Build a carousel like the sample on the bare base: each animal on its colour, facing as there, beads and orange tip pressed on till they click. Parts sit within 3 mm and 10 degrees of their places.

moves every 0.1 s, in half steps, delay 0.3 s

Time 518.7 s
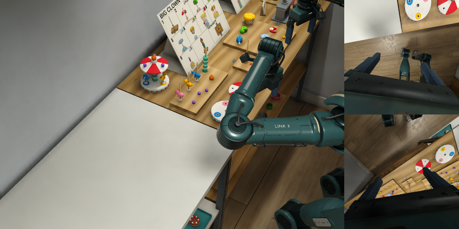C545 R613745597500600500419500441110e681720607 L569757523500600501580500560110e538722458

hold
B500500503
B502501510
B503503521
B505505533
B506506543
B508507552
B509508560
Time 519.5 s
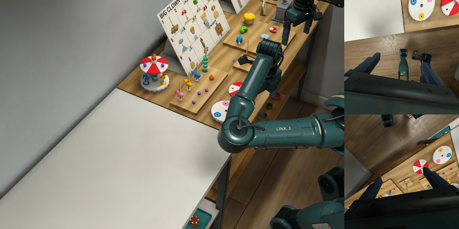C545 R608745595500600500422500438110e677720608 L567757519500600501578500563110e538722454

B510510568
B511511573
B512511578
B512511581
B512512583
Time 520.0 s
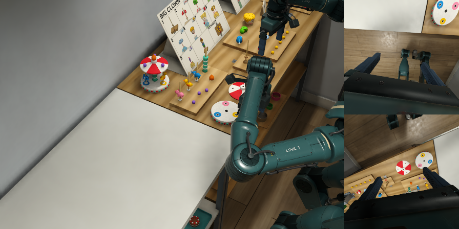C545 R581745581500600500437500423110e648720608 L557757497500600501563500578110e542722430

B511512582
B511512581
B511511578
B511510573
B510509568
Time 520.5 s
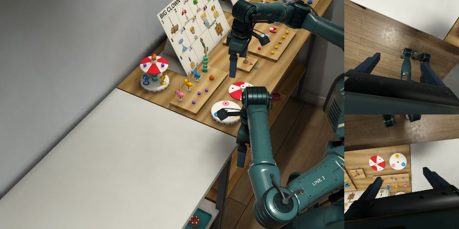C545 R550745551501600500462500407110e606720598 L551757465499600501537499593110e557722396

B509508561
B508507553
B507506543
B505505533
B503503523
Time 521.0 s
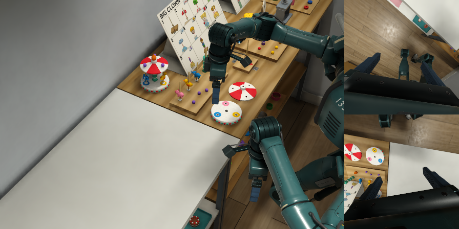C545 R530745518500600500488500401110e569720575 L554757435499600501511499599110e581722369

B502502512
hold
hold
hold
hold
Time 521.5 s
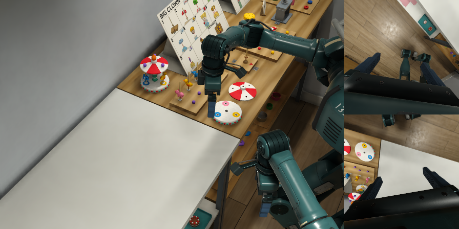C545 R526745508500600500496500400110e561720568 L557757427499600501504499600110e588722363

hold
R497506519500502500460e509492520
R491514541500506500460e516486539
R484522576500522500460e532472567
R478528603500540500460e545462581
